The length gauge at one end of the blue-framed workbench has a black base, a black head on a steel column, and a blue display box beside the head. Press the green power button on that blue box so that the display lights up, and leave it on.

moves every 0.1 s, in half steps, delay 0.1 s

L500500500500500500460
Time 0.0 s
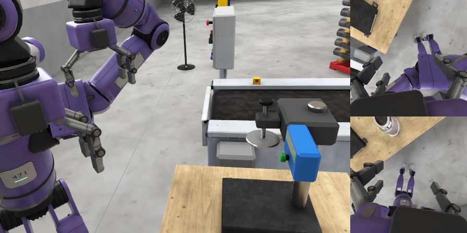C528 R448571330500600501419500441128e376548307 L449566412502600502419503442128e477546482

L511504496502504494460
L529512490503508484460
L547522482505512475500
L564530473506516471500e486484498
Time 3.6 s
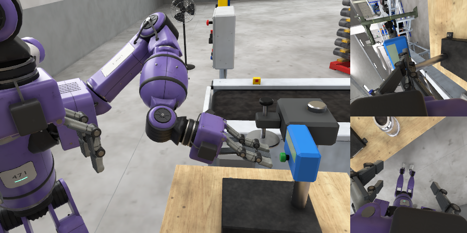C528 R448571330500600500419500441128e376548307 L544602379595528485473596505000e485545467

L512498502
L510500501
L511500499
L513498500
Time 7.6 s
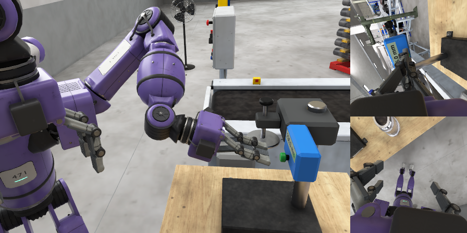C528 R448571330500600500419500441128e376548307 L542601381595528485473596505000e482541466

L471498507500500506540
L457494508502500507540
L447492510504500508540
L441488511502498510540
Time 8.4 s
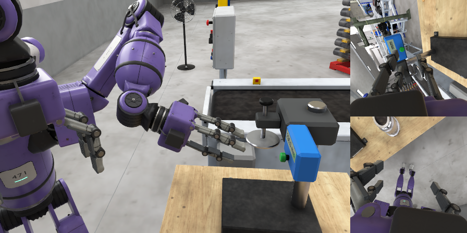C528 R447571330500600501419500441128e376547307 L522597384591538485462592506060e474537472

L479490503502500504540
L490492499500500503540
L497498500500500500523
hold
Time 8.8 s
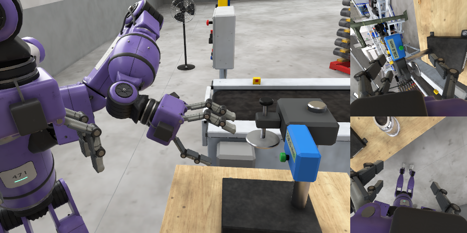C528 R447571330500600500419500441128e376548307 L518595385590541486460591507126e473537474

hold
L500500500
hold
hold
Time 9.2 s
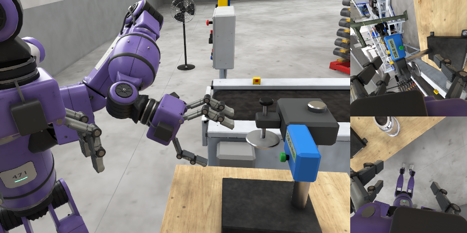C528 R448571330500600500419500441128e376548307 L518595385590541485460591507128e473537474

hold
hold
hold
hold
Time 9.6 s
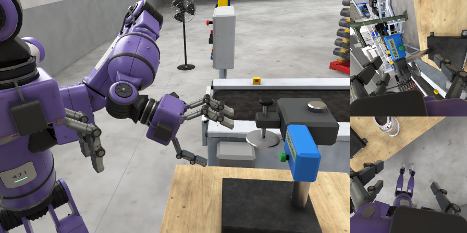C528 R448571330500600500419500441128e376548307 L518595385590541486460591507128e473537474

hold
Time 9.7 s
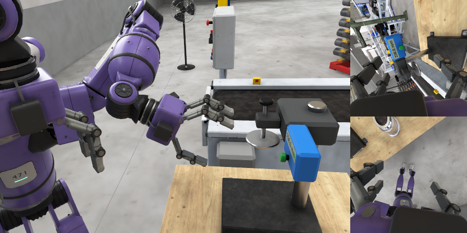C528 R448571330500600500419500441128e376548307 L518595385590541486460591507128e473537474

hold
hold
hold
hold
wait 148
done
